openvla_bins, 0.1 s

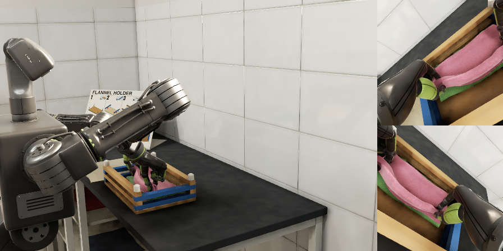R -118 203 1422, 0 96 28, 84 -15 52, 0, tips 15 37 126, 16 54 126, 7 44 65, -9 40 58, -21 40 53. L -197 174 1592, 7 99 15, -92 12 -36, 0, tips 16 -40 123, 16 -60 125, 7 -45 63, -10 -43 56, -22 -41 51. Base. Camera 549, -3 -98 -21

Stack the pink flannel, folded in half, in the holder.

128 128 128 128 128 128 1 129 133 125 129 123 125 128 129 128 128 128 128 128 128 128 128 128 128 128 128 128 0 129 123 125 129 134 126 128 128 128 128 128 128 128 128 128 128 128 128
